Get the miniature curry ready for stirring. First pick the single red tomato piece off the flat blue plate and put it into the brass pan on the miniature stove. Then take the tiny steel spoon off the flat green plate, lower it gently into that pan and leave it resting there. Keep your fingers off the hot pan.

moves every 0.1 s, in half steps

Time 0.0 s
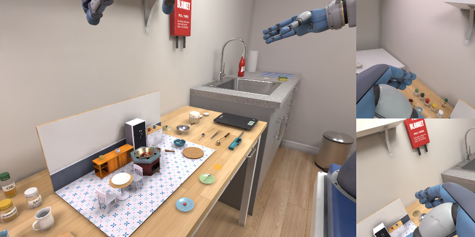C522 R565496392408539500501502600080t513490603i518589604m503589605r489590602e658470302 L487491318452551571583500556081t513510603i518411604m503411605r489410602e606457268

R501498498 L501498498
Rm500499500
Ri498500500m500484499r500491501
Ri496500500m500463488r500464495
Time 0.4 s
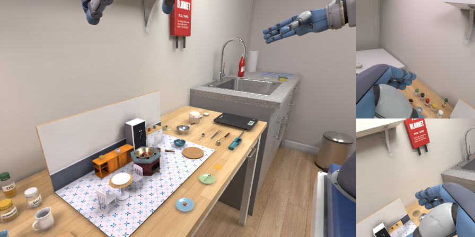C522 R565496392408539500501502600080t513490603i517589604m503579605r489584603e657470302 L487491318452551571583500556081t513510603i518411604m503411605r489410602e606457268

Ri496500500m501453468r502446473
Ri497500500m502465463r502457456
Rr502481461
Rr501497479
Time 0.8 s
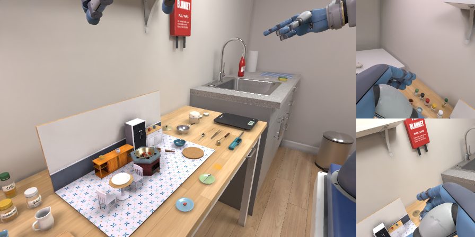C522 R565496392408539500501502600060t513490603i513589604m505537568r491534560e657470302 L487491318452551571583500556081t513510603i518411604m503411605r489410602e606457268

Rm500499494
Rm500500496r500500497
hold
Re487494491
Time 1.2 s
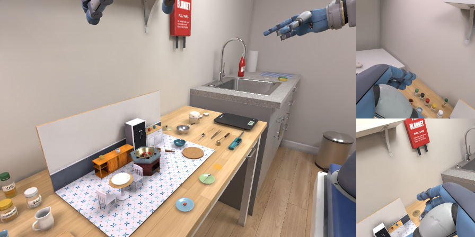C522 R565496392408539500501502600060t513489603i513589604m505536563r492534556e657470302 L487491318452551571583500556081t513510603i518411604m503411605r489410602e606457268

Re475490484
Re470490483
Re467488481
Re463486480
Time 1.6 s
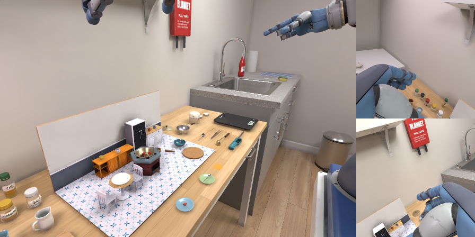C522 R565496392408539500501502600060t513489603i513589604m505536563r492534555e651467298 L487491318452551571583500556081t513510603i518411604m503411605r489410602e606457268

Re458488480
R500500500t500505501i500495501e459488483
R492504502501498498500t500510499i500489497e476488501
R482510502502496497500t500512495i500486491e499488523
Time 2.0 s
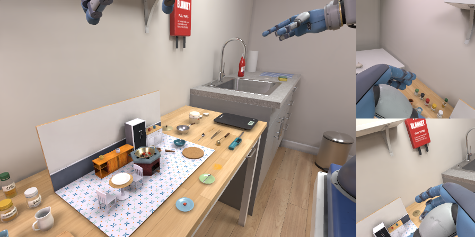C522 R564497392408540500500501600052t513494604i513582605m505536563r492534555e643465295 L487491318452551571583500556081t513510603i518411604m503411605r489410602e606457268

R464520508504490493500t500513488i500487486e514482552
R447530511505486492500t500511488i500490490
R435538512505484489500t501511491i501490495
R427544512507484486500t501511496i501490499
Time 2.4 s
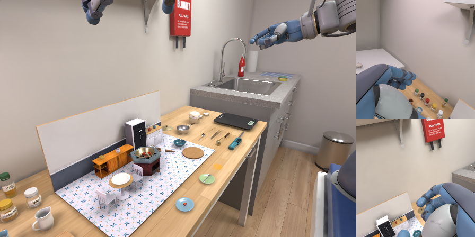C522 R551505395412547491489498599026t514512591i514565591m505536563r492534555e646460311 L487491318452551571583500556081t513510603i518411604m503411605r489410602e606457268

R423550512510482485500t501510499i501488500
R421554511510480485500i500499500m500500499
R422558509510480485500t500508498i501494497m500500498r500500499
R426562504509480487500t500502500i500497500m500500499r500500501
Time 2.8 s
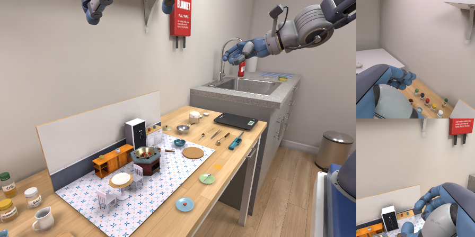C522 R533518396421558482473493596011t514522590i514557590m505537562r492534555e624450326 L487491318452551571583500556081t513510603i518411604m503411605r489410602e606457268

R430568497507482486500t500502499i501494499r500500499
R432570494508482484500t501509497i503486495m500500498r500500498
R438574488510480485500t500502500i500500501m500500501r501500500
R446580484510480485500t501506498i500495499m501500500r500500499
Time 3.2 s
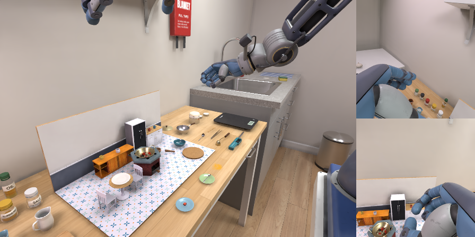C522 R519535395432569475458491591003t514527589i516549590m505536561r492534554e603449339 L487491318452551571583500556081t513510603i518411604m503411605r489410602e606457268

R451582480507480486500t500497502i498507503m500500502r500500502
R457584474507480486500
R468586469510480485500r500500501
R474586466510480485500
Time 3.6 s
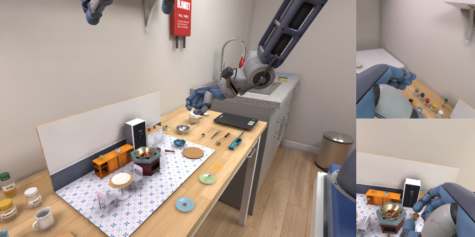C522 R511555389445578470444491582007t515525590i515554591m505536562r492534556e584453349 L487491318452551571583500556081t513510603i518411604m503411605r489410602e606457268

R480588461508480484500
R485588457508480484500
R494586455507480486500
R500586452507480486500
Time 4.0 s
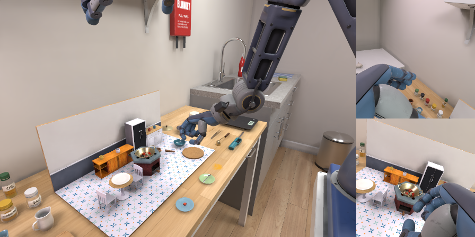C522 R508575379459585468431494572008t515525591i515554591m505536563r492534555e566461354 L487491318452551571583500556081t513510603i518411604m503411605r489410602e606457268

R504586450510480485500
R507582449510480485500
R509574453507482486500
R510562459505486489500
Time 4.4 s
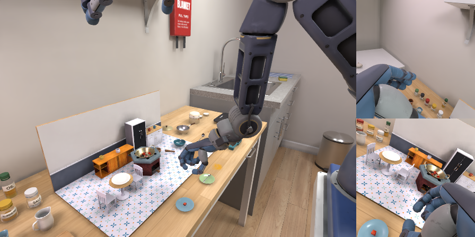C522 R510593369474591468421498561008t515525591i515554591m505536563r492534555e550472353 L487491318452551571583500556081t513510603i518411604m503411605r489410602e606457268

R508544469504490493500
R505526482503494495500
R503512492502496497500
R502502497
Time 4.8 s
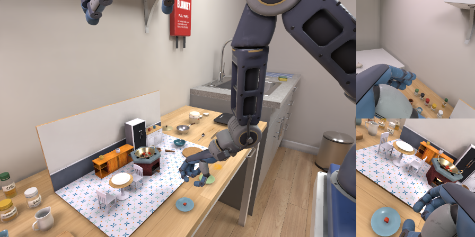C522 R511599365479593469418500557008t515525591i515554591m505536563r492534555e544478351 L487491318452551571583500556081t513510603i518411604m503411605r489410602e606457268

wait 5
R503496499
hold
hold
hold
